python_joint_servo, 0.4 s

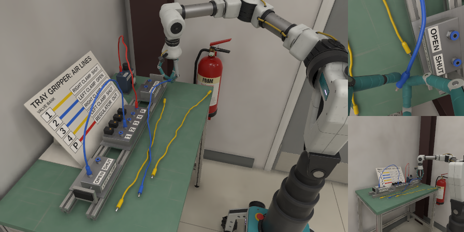R joints 111 44 -106 82 -90 90 -98, 628 -278 126, 10 -20 -97, 69 -70 21, 5, tips 0 -15 198, 4 4 196, -4 4 198. Torso joints 313. Camera 330 738 740, 21 -76 -62, -96 -27 1
arm.servo_j([1.942, 0.769, -1.854, 1.425, -1.575, 1.577, -1.718])
arm.gripper.move(0.005)
arm.move_thumb(0.000, -0.015, 0.198)
arm.move_index(0.004, 0.004, 0.196)
arm.move_middle(-0.004, 0.004, 0.198)
torso.move(0.313)

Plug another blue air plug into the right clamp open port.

arm.servo_j([2.006, 0.681, -1.833, 1.464, -1.663, 1.595, -1.065])
arm.gripper.move(0.016)
arm.move_thumb(0.000, 0.005, 0.191)
arm.move_index(-0.014, -0.008, 0.187)
arm.move_middle(0.018, -0.011, 0.186)
